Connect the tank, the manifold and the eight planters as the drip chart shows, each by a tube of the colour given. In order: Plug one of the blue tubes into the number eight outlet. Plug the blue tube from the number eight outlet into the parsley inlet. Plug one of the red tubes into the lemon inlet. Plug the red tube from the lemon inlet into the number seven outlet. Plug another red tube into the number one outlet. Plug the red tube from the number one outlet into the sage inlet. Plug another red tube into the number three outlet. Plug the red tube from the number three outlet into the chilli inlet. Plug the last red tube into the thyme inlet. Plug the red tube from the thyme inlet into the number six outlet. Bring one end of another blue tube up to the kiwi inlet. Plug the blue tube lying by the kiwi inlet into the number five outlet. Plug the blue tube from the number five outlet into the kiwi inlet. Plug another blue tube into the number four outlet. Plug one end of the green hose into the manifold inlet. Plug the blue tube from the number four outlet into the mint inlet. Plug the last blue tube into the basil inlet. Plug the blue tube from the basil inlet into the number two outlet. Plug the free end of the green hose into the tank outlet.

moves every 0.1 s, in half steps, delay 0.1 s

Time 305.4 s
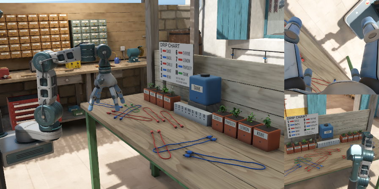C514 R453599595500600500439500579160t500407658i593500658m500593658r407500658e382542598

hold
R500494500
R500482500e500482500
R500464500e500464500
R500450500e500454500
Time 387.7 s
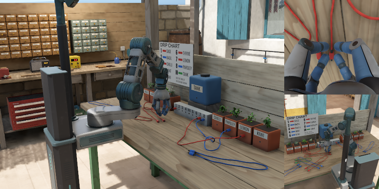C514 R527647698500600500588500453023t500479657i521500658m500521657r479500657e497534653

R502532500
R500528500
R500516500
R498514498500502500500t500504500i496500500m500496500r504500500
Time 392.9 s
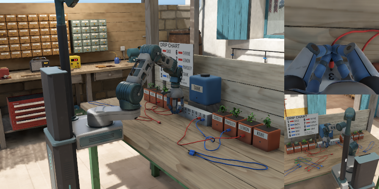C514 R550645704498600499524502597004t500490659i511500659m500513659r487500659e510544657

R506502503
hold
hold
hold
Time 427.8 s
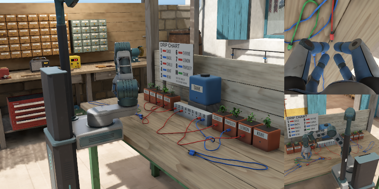C514 R459630748500600499402500482019t500481657i519500658m500519657r481500658e470540681

R504592498t500503499i495500498m500495498r506500498e500534522
R504574498502500500500t500501500i499500500m500499500r502500500e501532514
R504550498t500503499i495500498m500496498r505500498e501518508
R500526498m500497499
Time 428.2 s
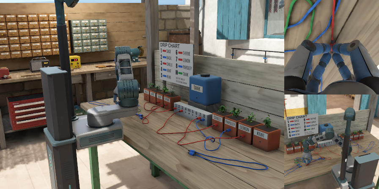C514 R460647748500600500402500482012t500484657i515500657m500515657r485500657e470547686

R498512500t500500501i501500501m500501501r499500501
R498510500t500499501r497500501
R496514500
R482510504
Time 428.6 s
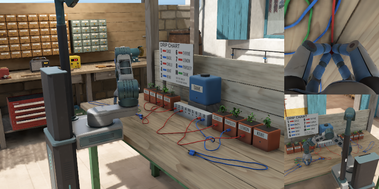C514 R460651748500600500402500482012t500485658i515500657m500515657r485500657e469548687

R465504507
R455502508
R456498506
R470488503
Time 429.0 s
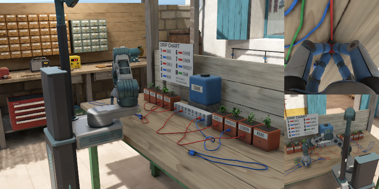C514 R453651750500600500402500482013t500484658i516500658m500516657r484500657e466549689

R488476501t500496499i505500499m500505500r495500500
R498460500
R500446498500496502500t500496500i504500500
R500436498500484500500
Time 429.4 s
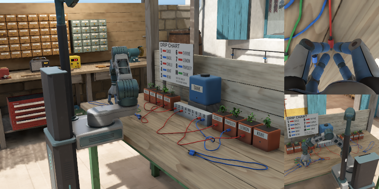C514 R450645750500600500402500482020t500480657i520500657m500520657r480500657e465547688

R502432498500474500500
R502436500500472500500
R502442500498476500500
R504454500498484500500
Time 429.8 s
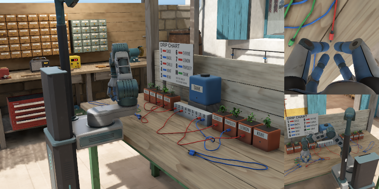C514 R450633750500600501406500467022t500479657i521500658m500521658r479500657e466542683

R504468500500492500500
R502484500
hold
R500500500
